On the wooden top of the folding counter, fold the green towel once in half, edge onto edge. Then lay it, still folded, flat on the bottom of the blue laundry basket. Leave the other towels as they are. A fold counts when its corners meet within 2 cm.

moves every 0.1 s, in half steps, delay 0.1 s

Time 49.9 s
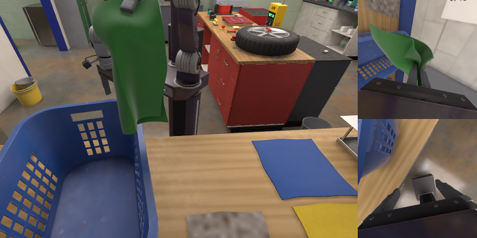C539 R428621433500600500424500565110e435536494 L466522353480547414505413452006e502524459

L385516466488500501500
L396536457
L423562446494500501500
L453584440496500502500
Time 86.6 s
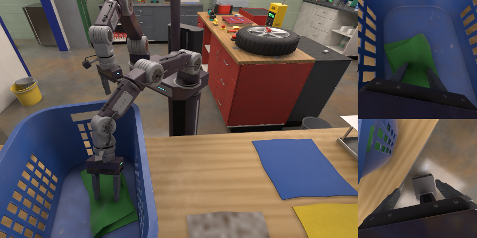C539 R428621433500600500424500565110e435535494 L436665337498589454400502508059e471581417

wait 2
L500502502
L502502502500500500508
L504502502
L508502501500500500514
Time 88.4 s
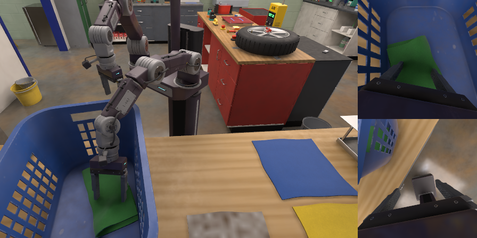C539 R428621433500600500424500565110e435536494 L439663337497589455400501509087e473577417

L499456514502496502504
L494446525504492504500
L491440537509488507508
L488434545511484509500
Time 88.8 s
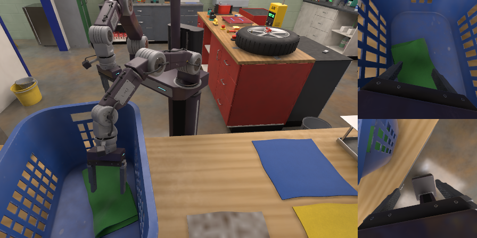C539 R428621433500600500424500565110e435535494 L438653341497590457400498503095e473568420

L486430547511482511504
L486430547513482511500
L488434545513482511500
L489448537509486509500
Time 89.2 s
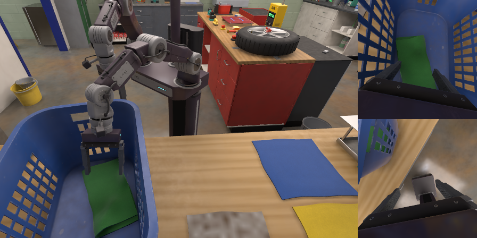C539 R428621433500600500424500565110e435536494 L435639350495593464401490490099e475558425

L492464527506490505500
L495480514
hold
L500498504
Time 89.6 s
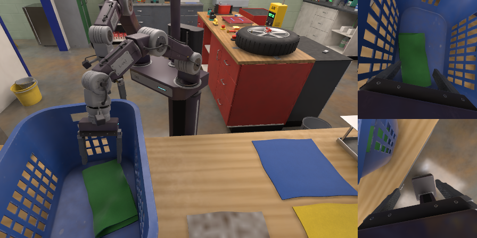C539 R428621433500600500424500565110e435536494 L434634353494594467402488485099e475555427

hold
hold
L500514504502510498496
L501534506505522494488
L501548508507532491500
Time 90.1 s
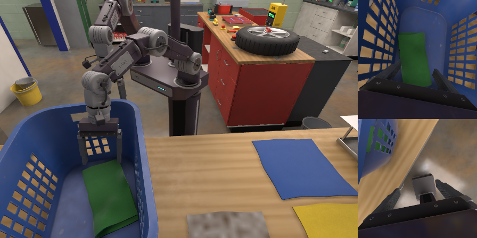C539 R428621433500600500424500565110e435536494 L434636354493595468401490490098e475557425

L501552508507536489492
L501556508507538489500
L501554508507538489495
L501552508505534492500
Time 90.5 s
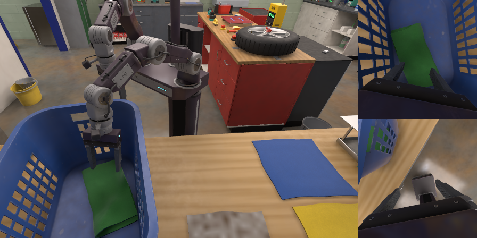C539 R428621433500600500424500565110e435535494 L434648355494597475401498516074e473565422

L501546506505528492500
L500534504503518494500
L500524504
L500518502500502500500
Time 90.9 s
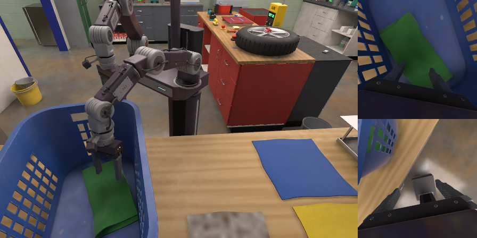C539 R428621433500600500424500565110e435535494 L434657355495598480406502533074e472571419

L500516500
L502518500
L502518500
L502516500
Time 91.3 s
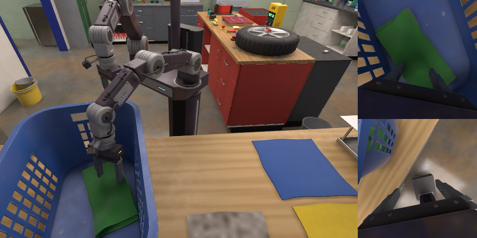C539 R428621433500600500424500565110e435535494 L434662355495598480406502534074e472574418

L502516500
L502518500
L502516500
L502510502
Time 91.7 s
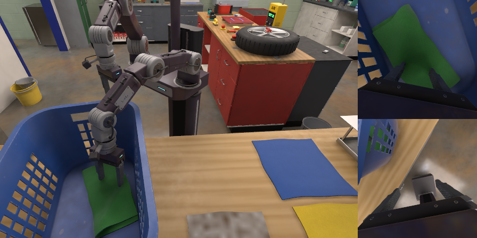C539 R428621433500600500424500565110e435535494 L435666354495598480406502533074e472577418

L500502502500502500497
L500502502500502500496
L502502502500500500509
L502502502
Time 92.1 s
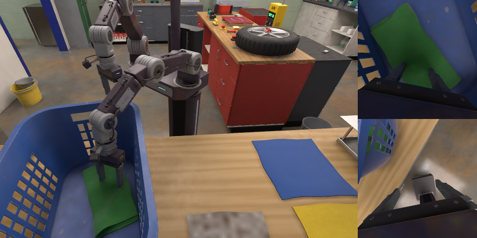C539 R428621433500600500424500565110e435536494 L435666354494598480406501534070e472577417

hold
hold
hold
L500486502
L502470502498500498504
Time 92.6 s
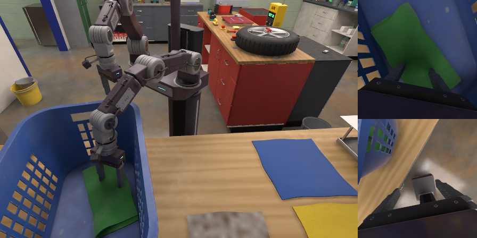C539 R428621433500600500424500565110e435536494 L435666354494598480406501534073e472576418

L503458492496500500500
L506454481492500503508
L511470467488500503500
L513490461486500505500
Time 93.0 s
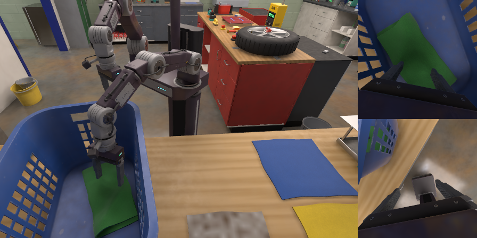C539 R428621433500600500424500565110e435535494 L435658351493597476406502534085e474572418

L509508469490500503500
L505514484494500502500
L501516494
L500518502
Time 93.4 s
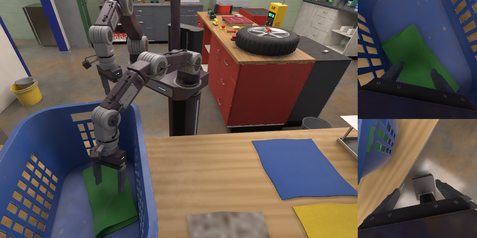C539 R428621433500600500424500565110e435536494 L437660345491595471406501534085e475574417

L500518504
L500518504
L500516502
L500514502500500500505
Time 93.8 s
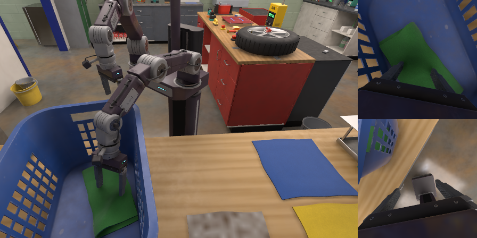C539 R428621433500600500424500565110e435535494 L437664345491595471406501534085e475576416

L502508502
L504502502500500500509
L504502502
L504502502500500498504
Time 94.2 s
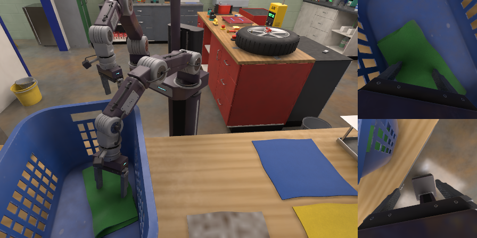C539 R428621433500600500424500565110e435536494 L437666345490595471406501534094e475578416

L506502501
L506502501500500500504
L508502499
L506502501500500500505
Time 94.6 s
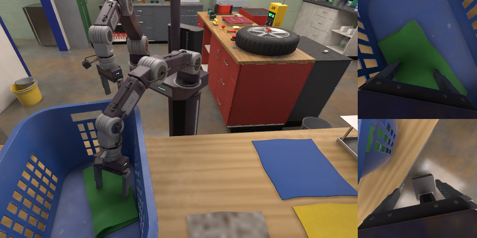C539 R428621433500600500424500565110e435536494 L438666344490595471406501534101e475577415

L506502501
L506502501500500498500
hold
hold
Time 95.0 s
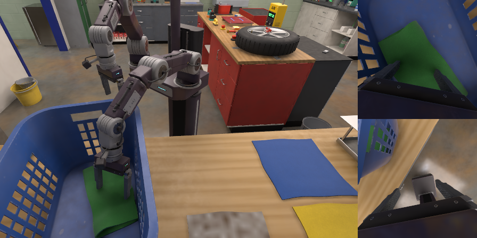C539 R428621433500600500424500565110e435536494 L439666344490595471406501534106e476577415

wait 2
L502486504
L502470504
L501458506500496500500
L497448510500492502500
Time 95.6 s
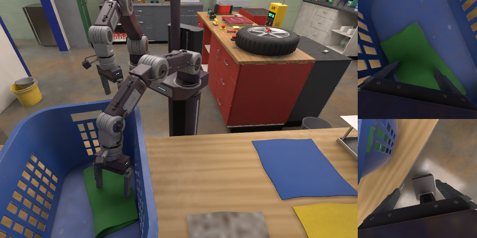C539 R428621433500600500424500565110e435536494 L439662344491595471406501534106e476573416

L492444519502482506500
L488440527503470508497
L486440529503466508500
L487440531505464510497
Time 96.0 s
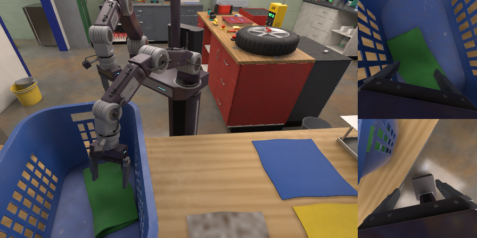C539 R428621433500600500424500565110e435536494 L437651348491595470402496518103e476564420

L485442531505464510500
L485442531505464510500
L484442529505466510500
L486444529505466510500
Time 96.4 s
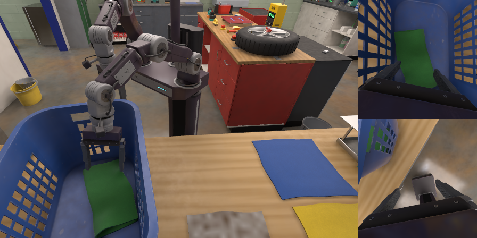C539 R428621433500600500424500565110e435536494 L434638354492595471401489491102e475557425

L488452527505470508500
L492462521502478506497
L495478512500488504497
L499492506500496502497
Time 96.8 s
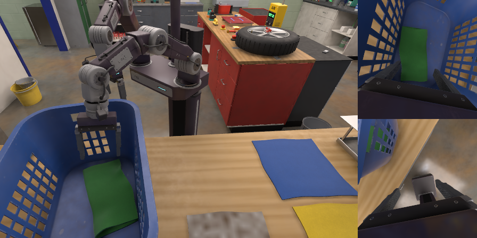C539 R428621433500600500424500565110e435536494 L432630358493596472405484473102e475554428

hold
hold
hold
hold
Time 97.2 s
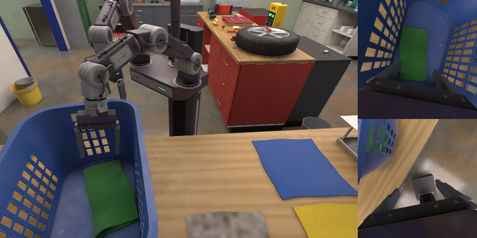C539 R428621433500600500424500565110e435536494 L432629358492596472406484471099e475553428

L502484504
L502466506496500498500
L505442508494500499500
L505426512492500497500
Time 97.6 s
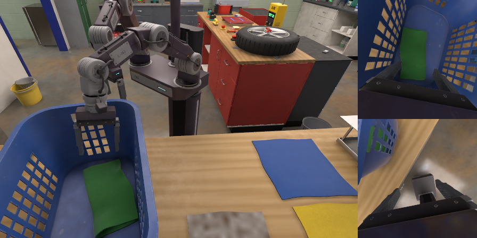C539 R428621433500600500424500565110e435536494 L432625358493595470406484471099e476552429

L507412511492500497500
L507406511490500497500
L507404511490500497500
L507406511490500497500
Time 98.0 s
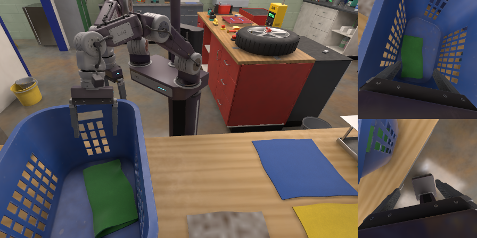C539 R428621433500600500424500565110e435536494 L434603360494593463405483473099e478544435

L507410511490500497500
L507418511492500497500
L505436510494500499500
L502458506496500498500
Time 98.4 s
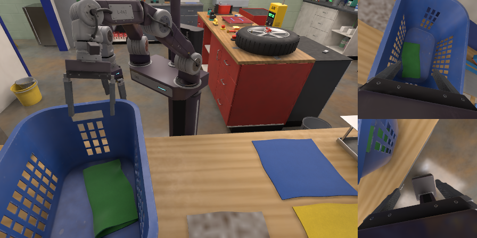C539 R428621433500600500424500565110e435536494 L435586362496590457405483474099e479542438

L502480504
L502494502
hold
hold
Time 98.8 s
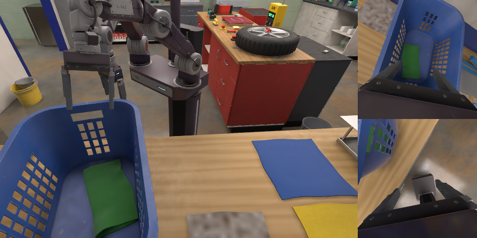C539 R428621433500600500424500565110e435536494 L435584362496590456405483474099e478542438

L500498504
hold
hold
hold
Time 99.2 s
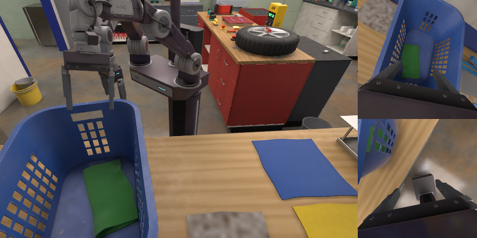C539 R428621433500600500424500565110e435536494 L435584362496590456405483474099e478542438

hold
hold
hold
hold
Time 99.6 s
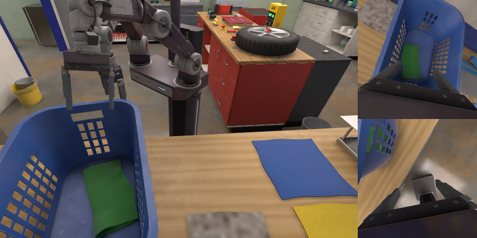C539 R428621433500600500424500565110e435536494 L435584362496590456405483474099e478542438

done
